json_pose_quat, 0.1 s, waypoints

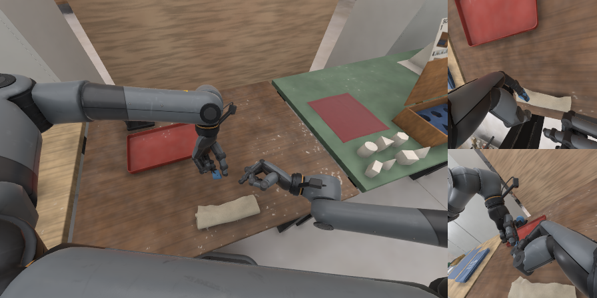R 352 -28 151, -39 89 -24, 92 40 -1, 0, tips 36 48 87, 23 45 123, 6 44 78, -13 40 67. L 375 46 148, -61 -52 -60, -10 -70 71, 12, tips 17 -27 123, 25 -66 124, 6 -44 75, -13 -40 66. Base. Head 6 54. Camera 122 7 632, 58 6 -81, 10 -100 0
{"right": {"position": [0.352, -0.028, 0.151], "rotation": [0.517, -0.436, -0.657, -0.335], "gripper": 0.000, "thumb": [0.036, 0.048, 0.087], "index": [0.023, 0.045, 0.123], "middle": [0.006, 0.044, 0.078], "ring": [-0.013, 0.040, 0.067]}, "left": {"position": [0.375, 0.046, 0.148], "rotation": [0.350, 0.878, -0.171, -0.278], "gripper": 0.012, "thumb": [0.017, -0.027, 0.123], "index": [0.025, -0.066, 0.124], "middle": [0.006, -0.044, 0.075], "ring": [-0.013, -0.040, 0.066]}, "base": [0.000, 0.000, 0.000], "head": [0.097, 0.950]}

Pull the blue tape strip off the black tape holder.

{"right": {"position": [0.353, -0.028, 0.151], "rotation": [0.515, -0.435, -0.658, -0.336], "gripper": 0.029, "thumb": [0.060, 0.098, 0.078], "index": [0.033, 0.140, 0.099], "middle": [0.006, 0.147, 0.107], "ring": [-0.020, 0.127, 0.110]}, "left": {"gripper": 0.011, "thumb": [0.017, -0.026, 0.123], "ring": [-0.013, -0.040, 0.067]}, "head": [0.085, 0.947]}
